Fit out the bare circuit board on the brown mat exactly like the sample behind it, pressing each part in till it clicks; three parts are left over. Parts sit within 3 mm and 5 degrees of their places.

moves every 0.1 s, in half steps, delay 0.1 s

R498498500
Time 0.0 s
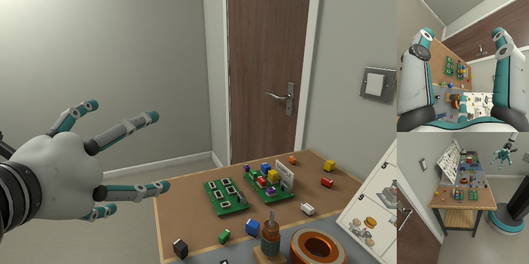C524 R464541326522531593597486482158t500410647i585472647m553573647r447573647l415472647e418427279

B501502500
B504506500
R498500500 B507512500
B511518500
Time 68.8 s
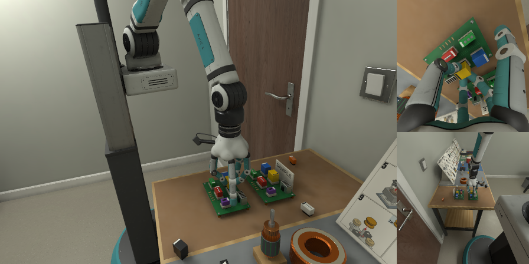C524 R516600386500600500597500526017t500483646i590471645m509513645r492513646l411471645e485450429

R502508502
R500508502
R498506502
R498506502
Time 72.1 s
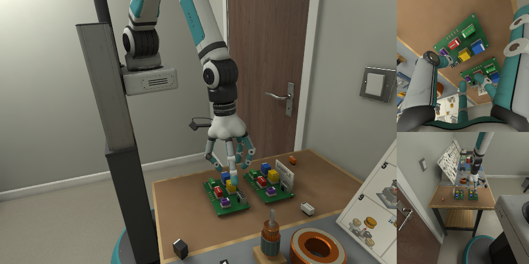C524 R517583386512598484596493528060t500462647i612464630m522531646r478531647l388463630e478436440

R494452503464500475500t500489500m507509500r493510500l499500499
R497452505464500473500t500489500m507509500r493510500
R499454506463500471500t500489500m507510500r493509500
R499454506461500471500t500489500m507510500r493509500l497499497
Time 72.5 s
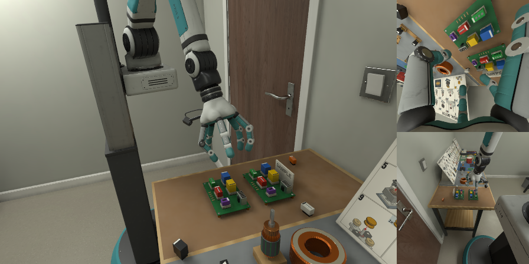C524 R517574386529588462593483531084t500450647i612464630m529540647r471541647l389464631e473429447

R496454503462500473500t500489500m507510500r493509500
R496454503464500475500t500489500m507510500r493510500
R498460502468500478500t500489500m507509500r493510500
R498470502475500481500t500489500m507509500r493510500
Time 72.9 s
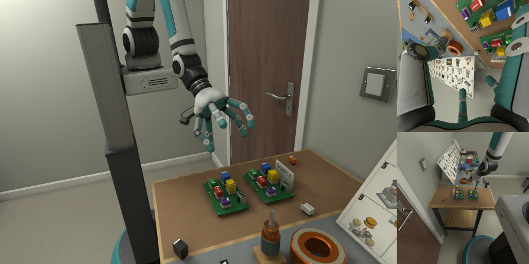C524 R517564386544567441589474537113t500436647i612464629m537552647r462552647l389464631e469426451

R500482502484500488500t500489500m507509500r493509500
R500492500491500493500t500488500m507510500r493509500
Rt500490500m507510500r493509500
Rt500492500m507509499r493509499
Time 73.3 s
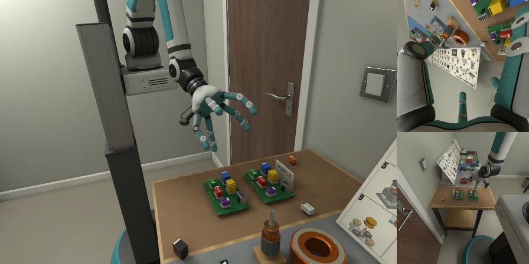C524 R517560386549557434587471540142t500421647i612464629m546564647r454563647l389464631e470426450

R500498500t500493501m506507500r495508500
Rt500493500r497505500
hold
hold
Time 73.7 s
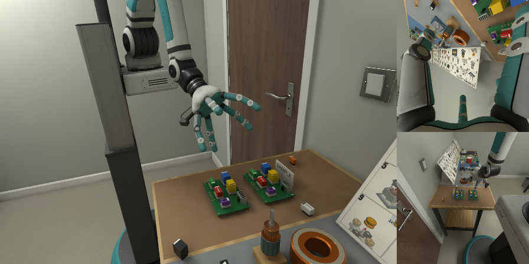C524 R517560386549557434587471540158t500411647i612464629m553573647r447573647l389464631e470426450

hold
hold
hold
hold
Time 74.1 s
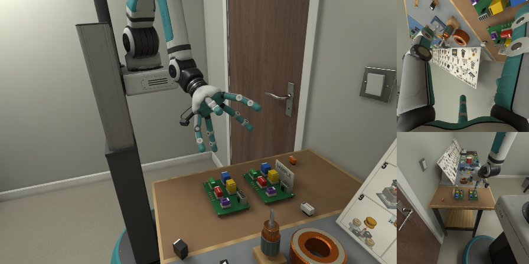C524 R517560386549557434587471540158t500410647i612464629m553573647r447573647l389464631e470426450

hold
hold
hold
hold
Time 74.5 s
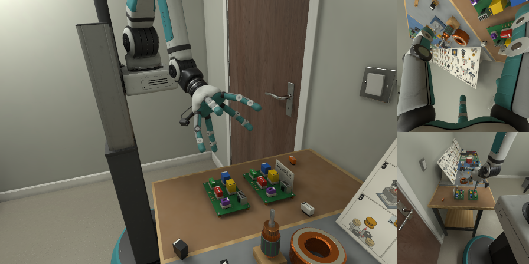C524 R517560386549557434587471540158t500410647i612464629m553573647r447573647l389464631e470426450

done
